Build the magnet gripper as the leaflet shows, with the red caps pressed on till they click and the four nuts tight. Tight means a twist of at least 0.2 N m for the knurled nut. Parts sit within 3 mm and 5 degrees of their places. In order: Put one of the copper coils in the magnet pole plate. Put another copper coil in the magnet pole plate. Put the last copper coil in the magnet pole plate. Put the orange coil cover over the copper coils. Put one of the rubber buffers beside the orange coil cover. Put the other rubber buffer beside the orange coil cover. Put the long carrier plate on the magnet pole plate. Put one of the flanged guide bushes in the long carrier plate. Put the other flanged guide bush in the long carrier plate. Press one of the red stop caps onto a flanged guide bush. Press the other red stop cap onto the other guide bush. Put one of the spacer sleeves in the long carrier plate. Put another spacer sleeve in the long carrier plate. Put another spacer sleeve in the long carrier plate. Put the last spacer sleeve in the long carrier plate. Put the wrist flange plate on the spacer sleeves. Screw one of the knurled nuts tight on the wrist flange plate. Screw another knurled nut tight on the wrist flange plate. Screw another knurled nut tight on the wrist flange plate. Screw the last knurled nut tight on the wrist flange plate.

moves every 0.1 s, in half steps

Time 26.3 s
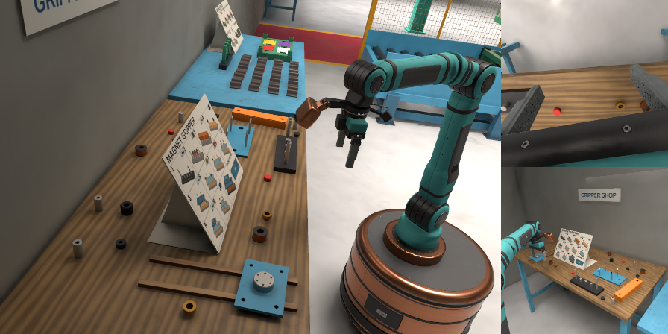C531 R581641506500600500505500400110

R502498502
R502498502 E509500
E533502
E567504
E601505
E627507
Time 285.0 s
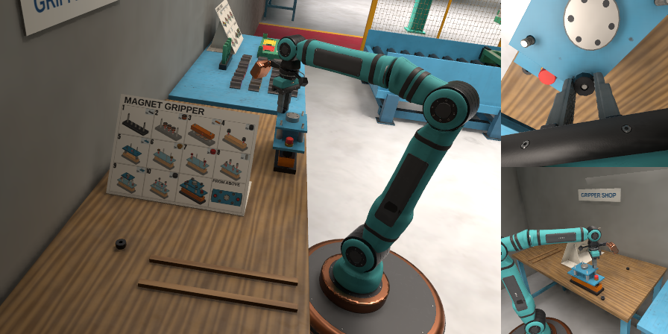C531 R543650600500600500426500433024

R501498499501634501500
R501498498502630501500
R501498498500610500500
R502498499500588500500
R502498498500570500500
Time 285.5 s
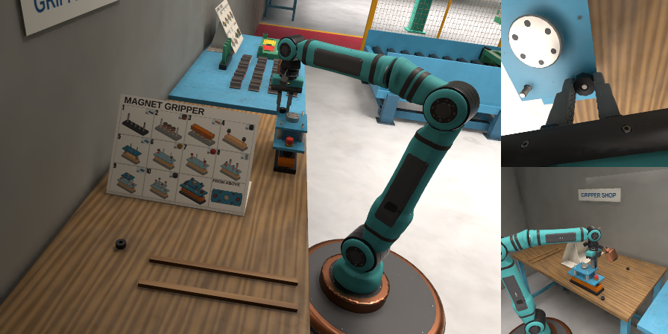C531 R543651600500600500400500507024

R502498498500562500500
R502498498500560500500
R502498500500558500500
R502498499500558500500
R502498499500558500500
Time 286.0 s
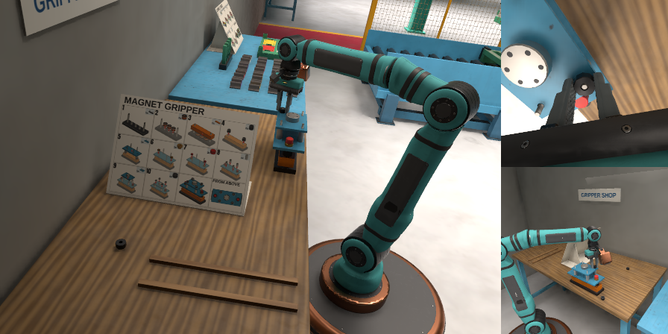C531 R543651600500600500412500548024

R502498499500560500500
R502498499500560500500
R502498499500560500500
R502498499500558500500
R501498499500558500500
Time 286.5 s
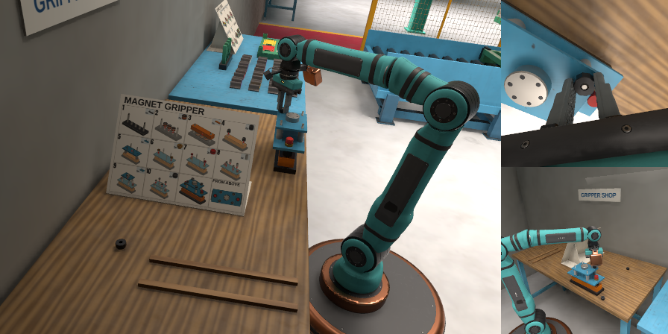C531 R543651600500600500440500580024

R501498498500558500500
R503498499500548500500
R503498499500536500500
R503498499502526501500
R503498499500496500500
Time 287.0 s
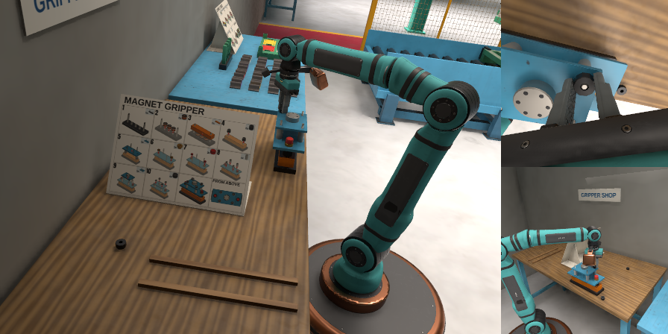C531 R543651600500600500464500593024

hold
hold
hold
hold
R501498498500506500500
R501498498500516500500
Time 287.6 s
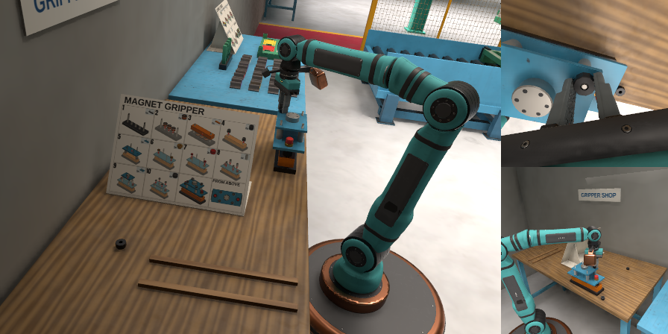C531 R543651600500600500460500592024

R501498498500518500500
hold
R503498499
hold
hold
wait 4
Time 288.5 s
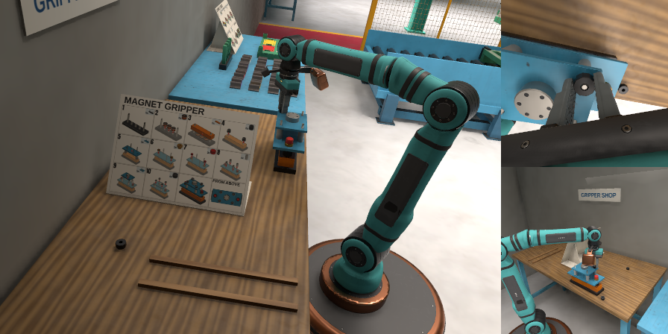C531 R542651600500600500466500594024

R503500499500502500521
hold
hold
hold
R503486499
